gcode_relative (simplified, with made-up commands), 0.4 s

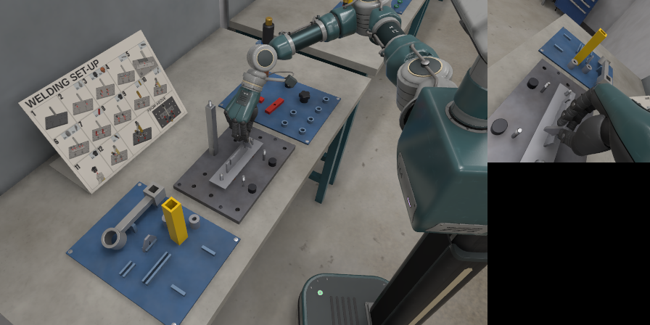R 433 -286 100, 0 5 -100, 49 87 4, 0, tips 15 38 124, 24 53 126, 6 54 125, -10 43 56, -22 41 51. Base. Camera 399 471 860, 3 -65 -76, -100 -6 1

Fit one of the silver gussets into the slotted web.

G91 G1 X0.7 Y0.9 Z-8.1
